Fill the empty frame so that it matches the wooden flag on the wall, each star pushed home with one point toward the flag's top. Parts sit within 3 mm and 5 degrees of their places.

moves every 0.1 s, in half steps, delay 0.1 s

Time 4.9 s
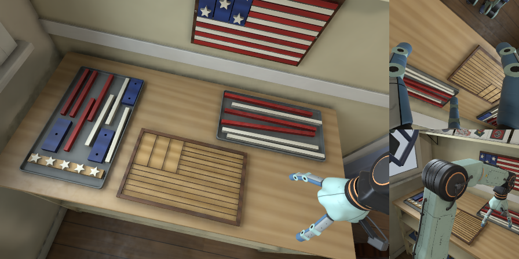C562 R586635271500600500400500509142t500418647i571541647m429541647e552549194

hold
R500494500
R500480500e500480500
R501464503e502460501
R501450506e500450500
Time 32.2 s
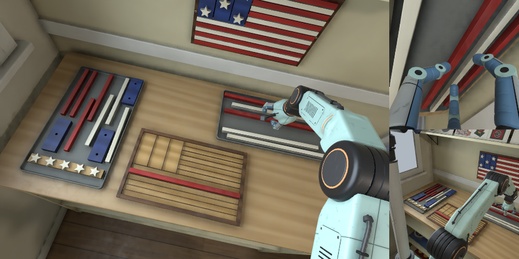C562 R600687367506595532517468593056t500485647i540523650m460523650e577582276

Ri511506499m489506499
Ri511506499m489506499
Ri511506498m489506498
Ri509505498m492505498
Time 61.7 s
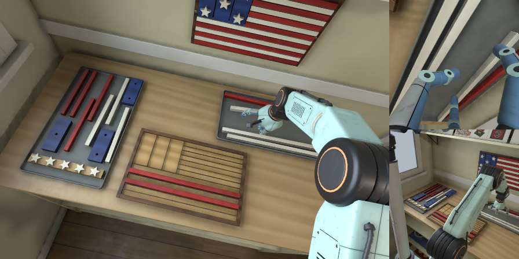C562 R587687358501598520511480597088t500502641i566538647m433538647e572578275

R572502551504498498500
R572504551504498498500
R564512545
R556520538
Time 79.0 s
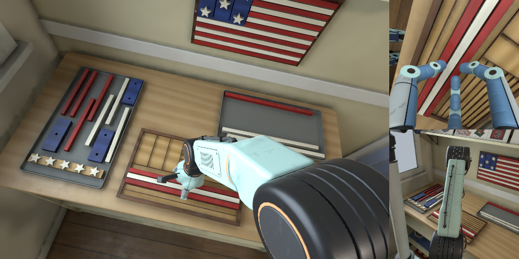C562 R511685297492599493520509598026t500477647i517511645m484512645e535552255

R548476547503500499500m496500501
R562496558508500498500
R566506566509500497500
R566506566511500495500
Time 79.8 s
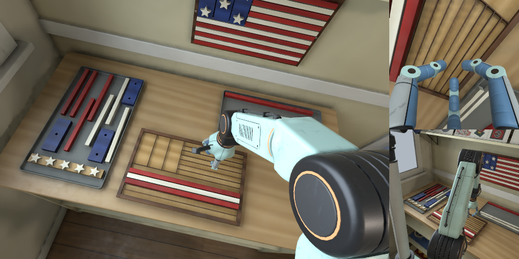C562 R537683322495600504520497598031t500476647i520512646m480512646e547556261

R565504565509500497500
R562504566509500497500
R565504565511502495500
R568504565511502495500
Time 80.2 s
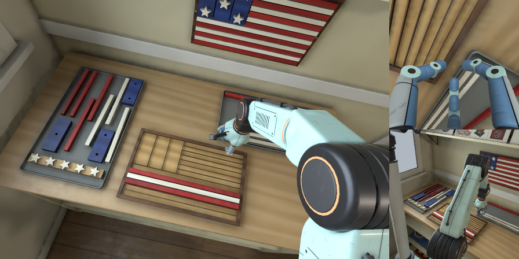C562 R553684339498599511521490597031t500476647i520512646m480512646e555563267

R566504566512500496500
R565504565512500496500
R566502563511500495500
R566502563511500495500
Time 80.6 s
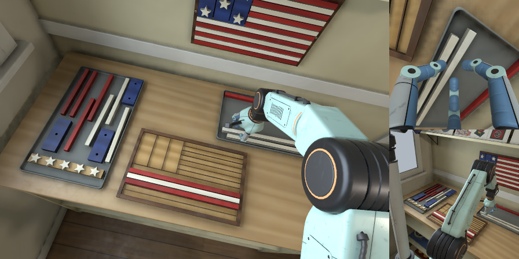C562 R568685353501598518520482596031t500476647i520512646m480512646e562571272

R568504565511500495500
R568506565511500495500
R568506565512500496500
R566506566512500496500
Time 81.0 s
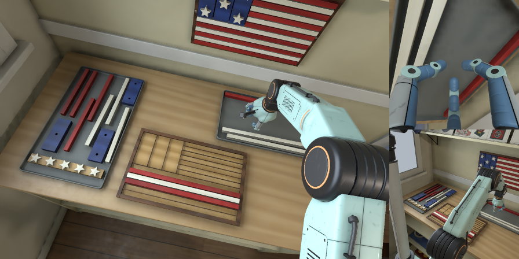C562 R583686368504597526519474595031t500476647i520512646m480512646e569582277

R566506566511500495500
R565508565511500495500
R559514559
R550520548
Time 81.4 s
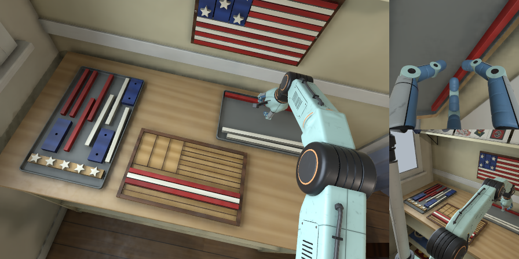C562 R597687382506595531519468593031t500476647i520512646m480512646e575601282

R532518528
R513510513
hold
hold
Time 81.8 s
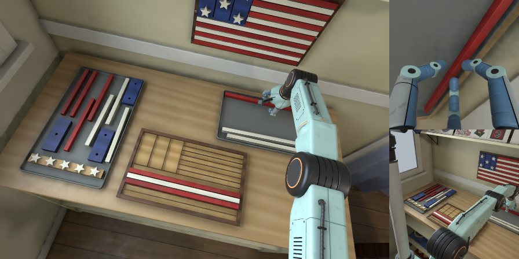C562 R601690385507595531519468593031t500476647i520512646m480512646e577614283

hold
hold
Rt500506501i506503500m494504500
Rt500509499i509505502m490506502
Rt500510499i510506503m490506503
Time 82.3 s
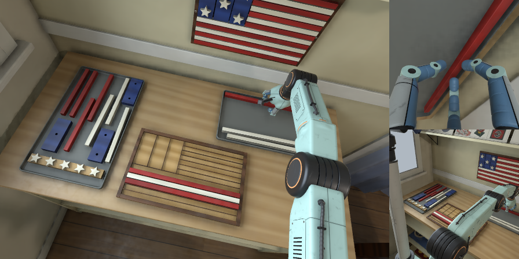C562 R601690386507595532519468593033t500479647i523513647m477513646e577613283

Rt500512496i510506502m490506502
Rt500511497i510506502m490506502
Rt500511496i510506501m489506501
Rt500511496i511506501m489506501
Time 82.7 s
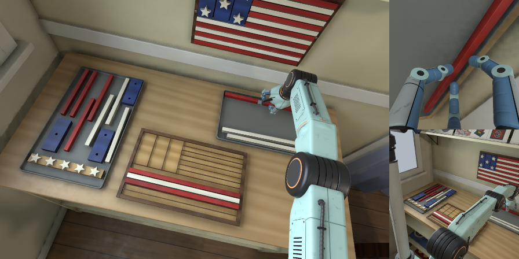C562 R601690386507595532519468593042t500494644i535520650m465521649e577613283

Ri511506500m489506500
Rt500504498i511506500m489506500
Ri511506499m489506499
Ri511506499m489506499
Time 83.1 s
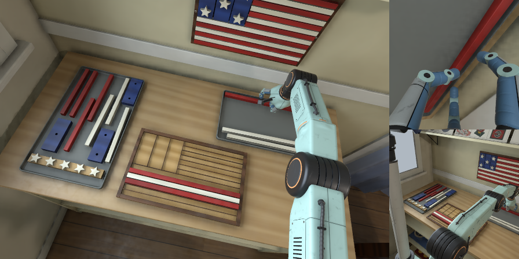C562 R601690386507595532519468593057t500502640i546526650m453527650e577613283

Ri511506498m489506498
Rt500501498i511506498m489506498
R500504500i510506498m491505498
R499508502t500501498i507505498m494504498
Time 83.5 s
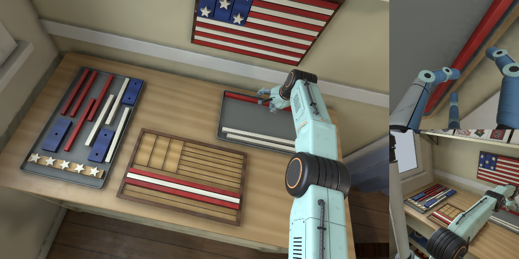C562 R601690386507595532519468593080t500503639i561534648m439535648e577614283

R499510502t500499502
R499508502t500499502
R498508499m499501500
R498510499
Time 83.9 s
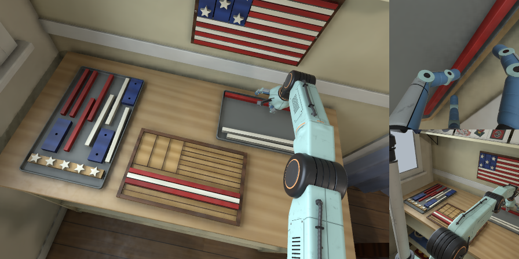C562 R601692386507595532519468593087t500503640i566538647m435538646e577616283

R499510502
R499508502
R500504500
R500500500
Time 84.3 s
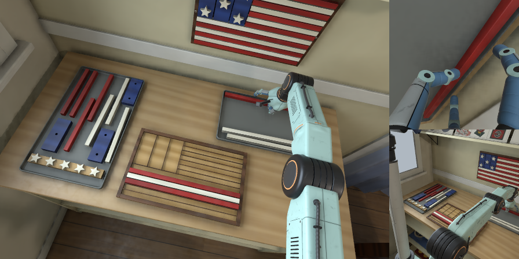C562 R601694386507595532519468593088t500503640i566538647m434538647e577617283

hold
hold
R500506500
R500510500502500501500
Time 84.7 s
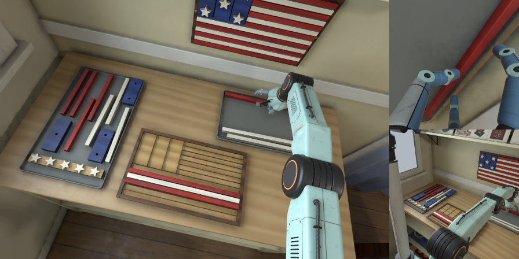C562 R601694386507595532519468593088t500503640i566538647m434538647e577618283

R498514499
R499512502
R499512502
R498510499
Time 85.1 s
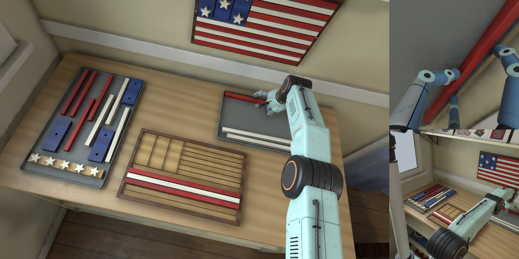C562 R601696386506594532519467592088t500503640i566539646m434538647e577619283

R497510493498500499500i500499500
R498510489494500501500i500498501
R497508486492500502500i499495502m502497501
R497508483i498492502m502496501
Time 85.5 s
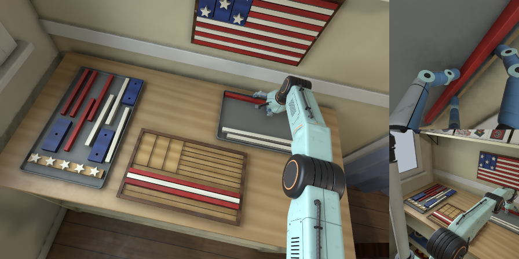C562 R600697384506595531519469593091t500503640i568541646m433540646e577617283

R498506484493500500500i495490503m503494502
R497504486492500502500i494489503m501498501
R498500489493500500500i498500500m500501500
R498500484493498500500t500499501i501506498m499503499
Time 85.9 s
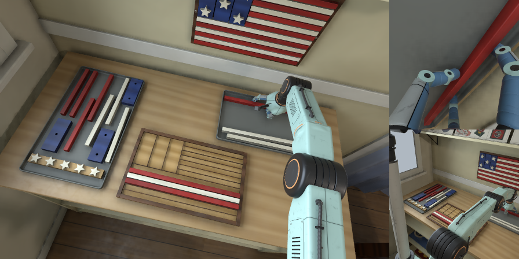C562 R600698381506596526519473594083t500503640i564532648m435536648e577615283

R498498482492498502500t500497502i503511497m499502499
R497496479491500503500t500495503i503507498
R497496476489500502500t500494504i501502500
R496498473489500502500t500495503i500498500
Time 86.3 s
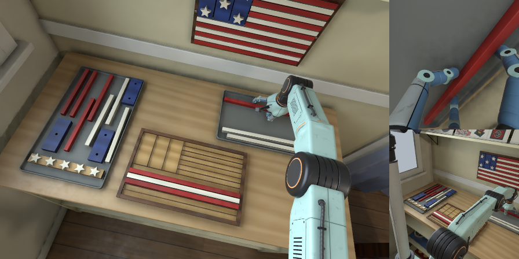C562 R599697377504598520519480596087t500500642i567541646m434538647e577612283

R495498475489498502500t500497502
R497498476489498502500t500499501i500498500
R497498476487500501500t500502499
R497498476487500501500t500505497
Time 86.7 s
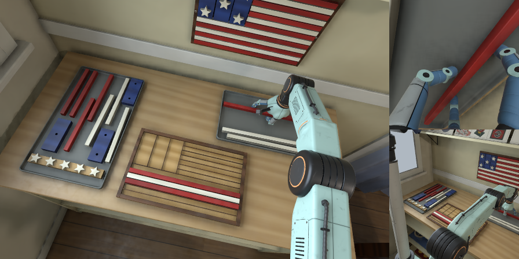C562 R599697372502599513518487597087t500498644i566538646m434538647e577610283

R497496476489500502500
R497496476489500502500
R497496476489498502500
R497496479489498502500
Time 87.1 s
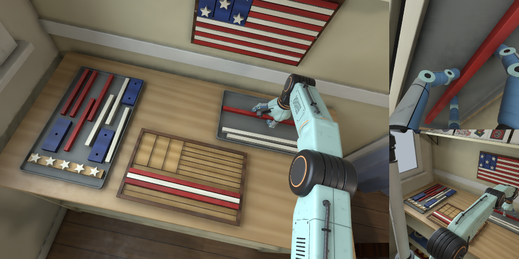C562 R598696366501600504518496598088t500503641i566538646m434538647e577609283

R497496486
R499498494
hold
hold
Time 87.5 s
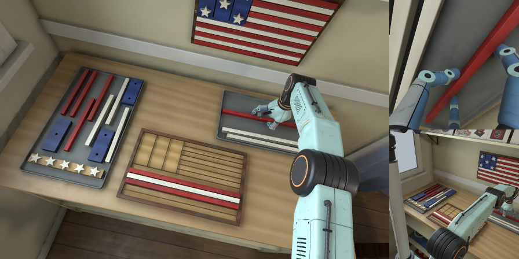C562 R597695364500600501518499598088t500503641i566538646m434538647e577608282

Rt500489506i496498501m503498501
Rt500493501i489494503m511494503
Rt500494500
Rt500495499i489494502m511494502
Rt500491502i489494502m511494502
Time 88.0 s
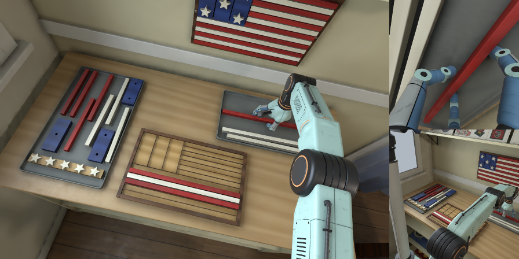C562 R597695364500600501518499598077t500496643i559534648m442534649e577608282

Rt500490502i489494501m511493501
Rt500490503i489494501m511493501
Rt500489502i489494500m510493500
Rt500491502i490493500m511494500
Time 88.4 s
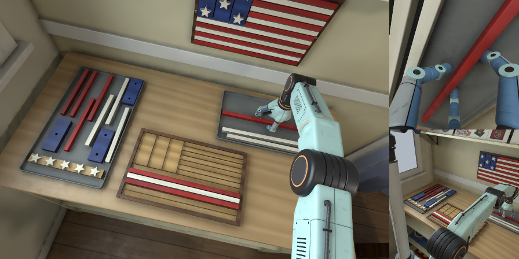C562 R597695364500600501518499598064t500483645i545526650m456526650e577608282

Rt500494501i490493499m511494499
Ri490493499m511494499
Ri490494498m510494498
Ri490494498m510494498
